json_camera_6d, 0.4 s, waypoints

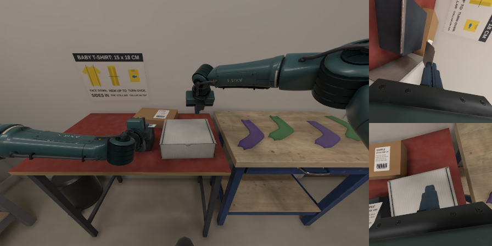R 60 -56 586, -1 45 89, 100 -1 2, 0. L -160 15 512, -1 -26 97, 0 -97 -26, 0. Base. Head 0 32. Camera 430, 0 -85 -52
{"right": {"position": [0.060, -0.056, 0.586], "rotation": [-0.022, -0.894, 0.447, 1.000, -0.013, 0.022], "gripper": 0.000}, "left": {"position": [-0.160, 0.015, 0.512], "rotation": [-1.000, 0.006, -0.009, -0.004, -0.966, -0.257], "gripper": 0.000}, "base": [0.000, 0.000, 0.000], "head": [0.001, 0.551]}

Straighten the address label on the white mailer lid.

{"right": {"position": [0.060, -0.056, 0.586], "rotation": [-0.022, -0.894, 0.447, 1.000, -0.013, 0.022], "gripper": 0.002}, "left": {"position": [-0.022, 0.012, 0.531], "rotation": [-1.000, 0.008, -0.012, -0.003, -0.943, -0.334], "gripper": 0.000}, "base": [0.000, 0.000, 0.000], "head": [0.003, 0.553]}
